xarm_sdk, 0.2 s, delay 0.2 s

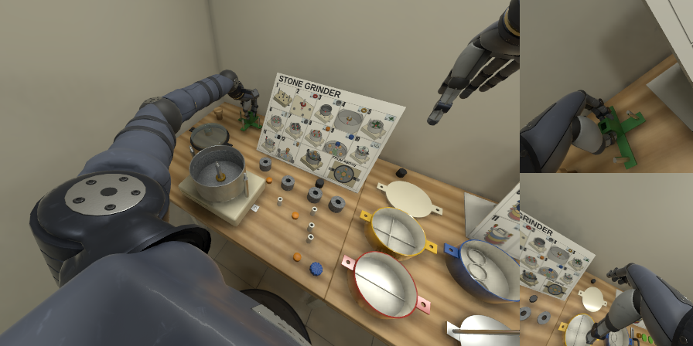R 550 3 397, 0 0 -100, 100 0 0, 96, tips 15 -12 123, 21 106 124, 4 106 125, -13 107 122, -28 104 102. L 659 568 58, 0 0 -100, -99 -14 0, 19, tips 15 -29 124, 24 -62 125, 7 -62 125, -10 -41 57, -22 -41 52. Base. Head 40 52. Camera 109 49 586, 48 40 -78, 64 -77 0
right.set_servo_cartesian([550.2, 3.0, 397.1, -180.0, 0.0, 90.0])
right.set_gripper_position(850)
right.move_thumb(14.9, -12.0, 123.1)
right.move_index(21.1, 105.6, 124.2)
right.move_middle(3.9, 106.2, 125.3)
right.move_ring(-12.6, 106.7, 121.6)
right.move_little(-28.2, 104.4, 102.2)
left.set_servo_cartesian([658.8, 568.5, 57.8, 179.9, 0.2, -81.8])
left.set_gripper_position(164)
left.move_thumb(15.1, -28.6, 124.1)
left.move_index(23.9, -62.0, 125.1)
left.move_middle(7.0, -62.4, 125.3)
left.move_ring(-10.0, -41.4, 56.6)
left.move_little(-21.5, -41.2, 51.8)
base.move(0.0, 0.0, 0.0)
head.move(40.0, 51.6)

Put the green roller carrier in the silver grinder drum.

right.set_servo_cartesian([549.9, 2.3, 396.8, -180.0, 0.0, 90.0])
left.set_servo_cartesian([648.5, 568.3, 98.1, 179.9, 0.1, -81.8])
left.set_gripper_position(32)
left.move_thumb(17.0, -50.4, 117.2)
left.move_index(22.2, -51.4, 121.3)
left.move_middle(6.1, -51.6, 121.0)
left.move_ring(-10.2, -43.6, 55.5)
left.move_little(-21.0, -40.7, 52.3)
base.move(0.1, 0.0, 0.0)
head.move(39.9, 51.6)
